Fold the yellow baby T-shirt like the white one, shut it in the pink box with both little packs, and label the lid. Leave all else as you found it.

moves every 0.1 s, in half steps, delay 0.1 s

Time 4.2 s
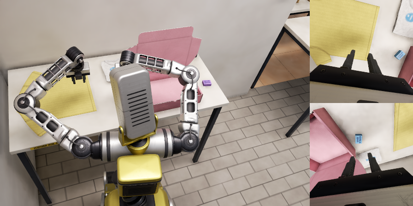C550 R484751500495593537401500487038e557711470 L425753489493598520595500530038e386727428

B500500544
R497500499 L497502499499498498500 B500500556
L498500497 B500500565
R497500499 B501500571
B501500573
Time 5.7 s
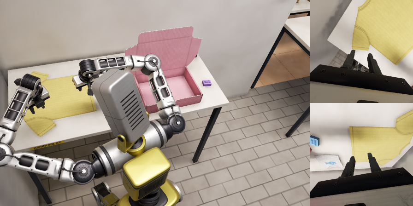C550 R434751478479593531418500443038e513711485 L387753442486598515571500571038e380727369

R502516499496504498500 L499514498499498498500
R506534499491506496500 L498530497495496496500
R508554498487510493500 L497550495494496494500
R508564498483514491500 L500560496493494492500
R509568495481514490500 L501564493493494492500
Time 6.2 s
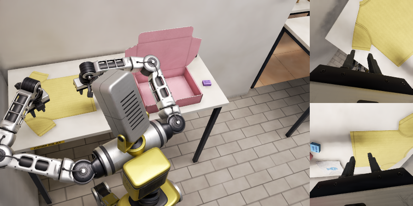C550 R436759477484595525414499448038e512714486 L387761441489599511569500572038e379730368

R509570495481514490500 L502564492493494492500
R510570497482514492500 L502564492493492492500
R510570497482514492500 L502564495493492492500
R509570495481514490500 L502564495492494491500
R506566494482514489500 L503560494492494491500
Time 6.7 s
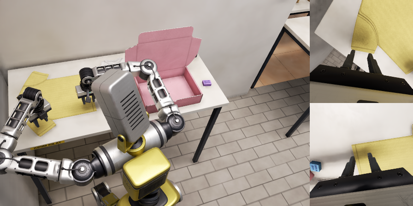C550 R438778476494599509408498460038e511725490 L387779439496600504564500577038e378737367

R504552495486510492500 L500548496494496494500
R503536498491506496500 L498532497496496498500e499506498
R502518499495504498500 L499516498499498498500e500500496
hold
hold
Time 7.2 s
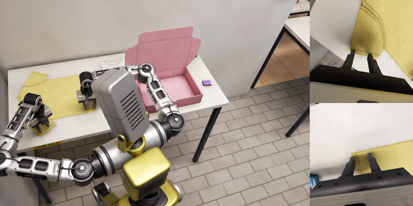C550 R439788475500600500405500467038e509732492 L387788438500600500561500579038e378740367

hold
hold
R500504500 L500504500
R500508500 L500510500
R500514500 L500516500
R500518500 L500518500
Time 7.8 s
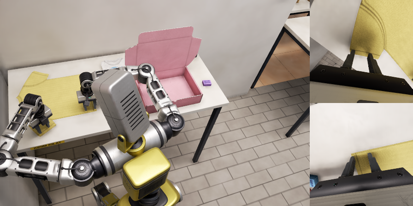C550 R439789475500600500406500467038e509733492 L387789438500600500562500579038e378741367

R500520500 L498518501
R498518501 L498518501
R498514501 L498514501
R499510498 L500510500
hold
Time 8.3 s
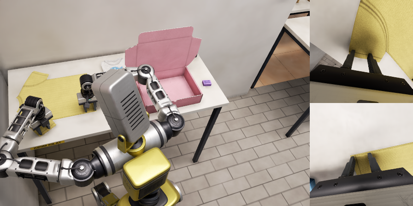C550 R439793475500600500406500467038e509735492 L387793438500600500562500579038e377742367

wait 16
L497510499
hold
hold
hold
hold
R499510498500500500497 L500508500500500500497
R497510499500500500490 L500508500500500500490
R496508498
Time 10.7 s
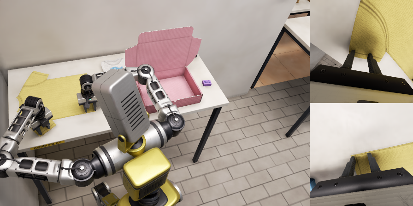C550 R439793475500600501405500467035e509735492 L387793438500600501562500579036e377742367

R495508498497500499496 L498508501497500499496
R494508497
R494508497498500501494 L500508500500500500494
hold
R494508497500500500494 L499508498500500500494
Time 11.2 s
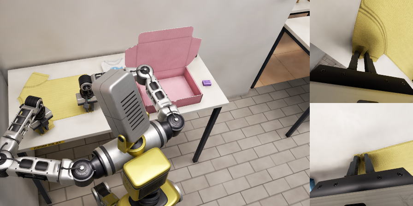C550 R438793475500600500405500467018e508735492 L387793438500600500562500579018e377742367

hold
R494506497498498501496 L500508500499500498496
L498506501
R495506498500500500497 L498506501498500501497
R494506497
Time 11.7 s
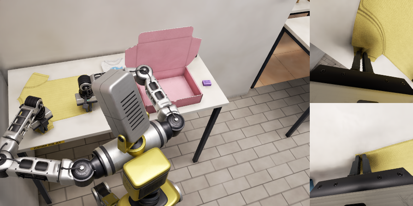C550 R437793474500600500406500467008e507735491 L387793438500600500561499579008e377742367

R494506497 L499506498500500500500
hold
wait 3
R497506499
hold
hold
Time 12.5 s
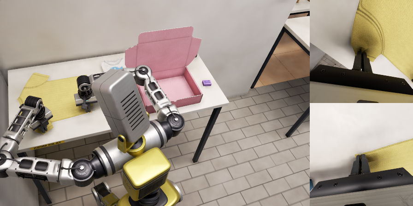C550 R436793474500600501405500467004e506735491 L387793438500600501561500579004e377742367

hold
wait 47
R501492502 L498482501500502500500
R500480504 L494458506501506502500
R501472506 L493446513502508503500
R503474510 L492448518502508503500
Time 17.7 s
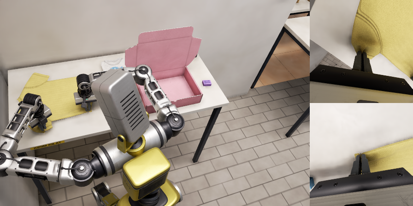C550 R435790474500600501406500467004e506734491 L386787439499600501564500577004e378741367

R501476513 L490452524502508503500
R499478514 L489454529502508503500
R500478516 L486456536502506503500
R499480519e503486498 L483460539501506502500e509476536
R497484523 L482466545501508502500e511476540
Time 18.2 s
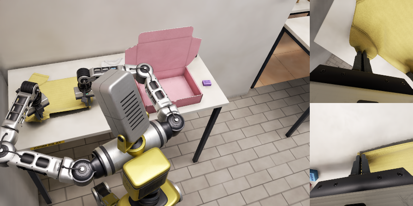C550 R436784478500600500406500467004e507731490 L383775447497600503569500573004e379736374

R495486524 L480470550504508502500
R496488525 L479476553504508502500
R496490525 L479480556502508503500
R495494528 L480486557502506503500
R495496528 L480490555504506502500
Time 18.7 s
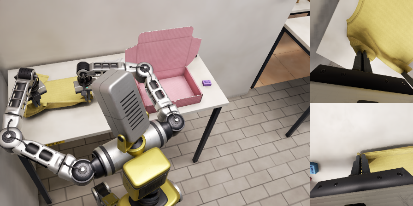C550 R434780485500600500406500467004e507729490 L378768461495600505574500567004e383731387

R498500517 L487496535504504502500
hold
R501500502500500500500
hold
R500500500
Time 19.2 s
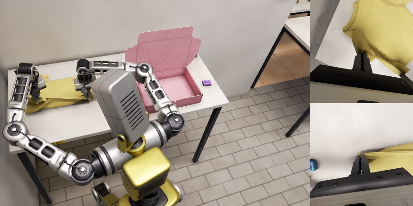C550 R434780488500600500406500467004e506730490 L376767467495600507575500566004e385730394

hold
hold
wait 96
R499502503499500498500 L496504509500502500500
R498504508497500499500 L493510520498504501500
R497508511495500498500 L490514531497506499500
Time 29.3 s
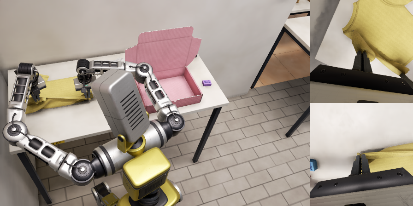C550 R434780488500600500405500467004e506730490 L376767468495600507576500565004e386730394

R495508512495500498500 L488516536499508498500
R495508512495500498500 L488516536500508500500
R497510511495500498500 L488518536498506501500
R498512513494500497500 L490522535497506499500
R497512511494500497500 L489530534499506498500
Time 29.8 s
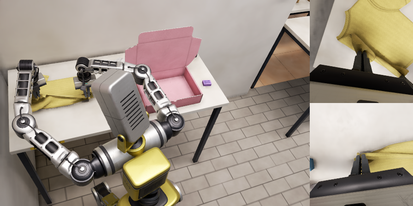C550 R433782491501600495405500467004e504732489 L373771477496600505580500561004e391732405

R497514511494500497500 L486532533500506500500
R498514508494500497500 L488528532500506500500
R499516507495500498500 L493532529498504501500
R501516506495500498500 L493536525498504501500
R501516506494500497500 L496536518
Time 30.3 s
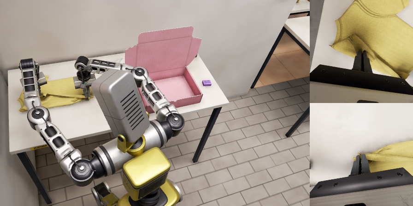C550 R432786494504599489405500467004e501736488 L371779485497600504583500556004e401736418

R498514505494498497500 L499524510
L499510503
R501502502
hold
hold
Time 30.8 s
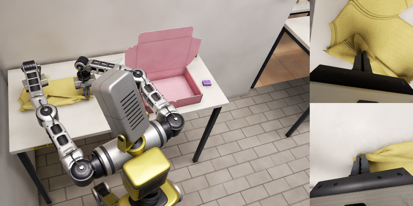C550 R432789495506599485406500467004e499738487 L370785488497600504583500555004e406738423

hold
R500500500
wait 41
R501496497 L501492493
R502488496498502501500 L502484483
R503480494 L505474472502500499500
R506478490497500499500 L510468465503500501500
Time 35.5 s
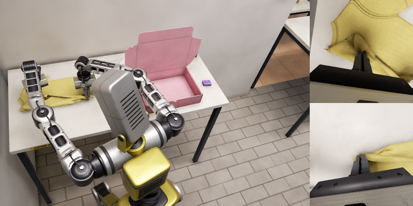C550 R432788494505599485405500467004e500737487 L371783486497600504583500555004e402738419

R507478484496500498500 L511466462503498501500
R508480482 L510468460
R509484479496500498500 L511470459
R510490476495500498500 L514472455e472496454
R510498474495500498500 L514480455
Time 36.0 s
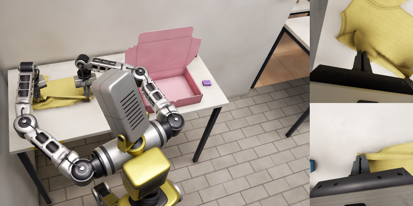C550 R434782490506598482405500468004e502735488 L373775476496600506583500556004e390734404

R510504474494500497500 L511486455
R510508474494500497500 L513494454496500498500
R509510474495500498500 L516502454
R507508480495500498500 L513506463496500498500
R504506486 L508506473496500498500
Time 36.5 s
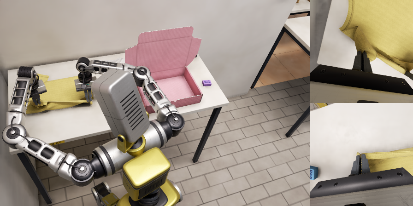C550 R437783483508597477405500468004e504736490 L377772464497600504583500556004e384734392

R502502492497500499500
L501502497
R500500500 L500500500
hold
hold
hold
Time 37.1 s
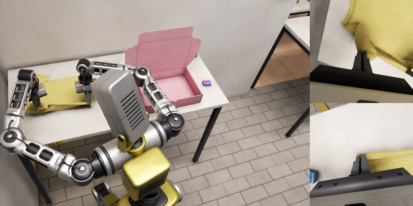C550 R437784481508596475405500468004e504737490 L378773460498600503583500556004e382735389

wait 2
R499502503 L498504508499500498500
R498504508497500499500 L495510519499498498500
R495508512494500497500 L491518528496496498500
R495508512492500498500 L487524535496494498500
R496508514492500498500 L487528537496494498500
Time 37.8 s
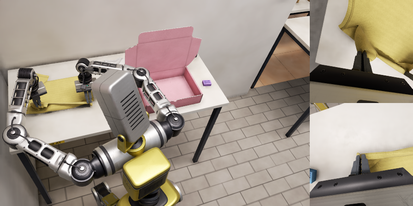C550 R436785483509596472405500468004e503738490 L377775465500600501582499558004e384735393

R497510515 L487528537496496498500
R494510515496498498500 L488526536496496498500
R494510515495500498500 L490528535496494498500
R495510512495500498500 L491530533
R498512513495500498500 L493532529498498501500
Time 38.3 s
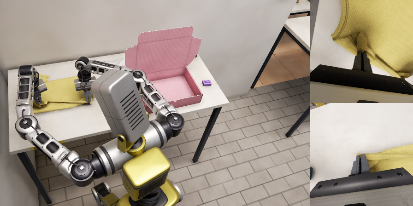C550 R435787487511594467405500468004e499740487 L374783475503600497579499562004e391738406

R498510508 L494528522501498502500
R497506506497500499500 L495520516501498502500
R499502503 L497510506
L499504503
hold
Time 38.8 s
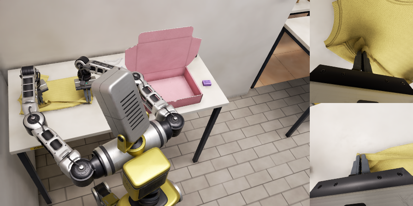C550 R435789488512593464405499468004e497742485 L373788479503600497578500563004e396741413

hold
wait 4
R499502503503500501507 L498502501501500502507
R498504504508500502518 L498506501504500502518
R498506504508500502500 L499508503504500502500
R499506503508500502500 L499506503504500502500
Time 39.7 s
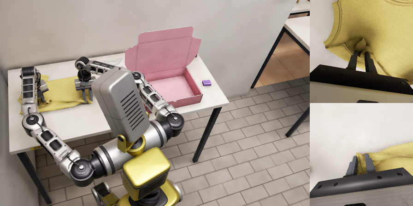C550 R434790489511594467405500468022e497742486 L373789479502600499578499563022e395741412

R501504502505500502500 L499504503
hold
hold
hold
R498502505503500501500 L498500505503500501500
R495502512508500502500 L495502512505500504500
